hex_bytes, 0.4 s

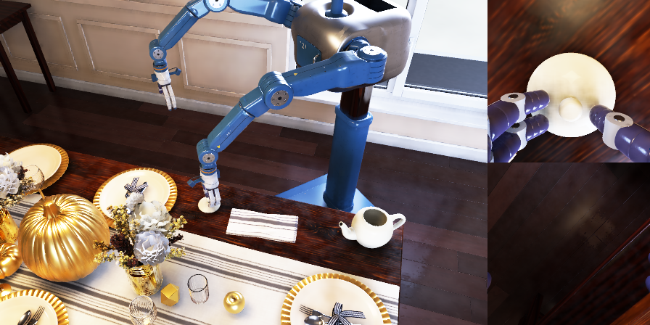R -369 1040 1548, 0 100 -1, 47 -1 -89, 126, tips 0 -75 146, 12 74 147, -12 74 147. L -155 1182 1069, -3 100 -4, -46 2 89, 33, tips 0 26 145, 12 -24 146, -12 -24 146. Camera 1220, -1 68 73, 100 2 0

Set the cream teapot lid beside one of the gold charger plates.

8008008008008008000008008008008008008008008008007FF7FF80C800800800C008007DE8008008267FF8008267FF
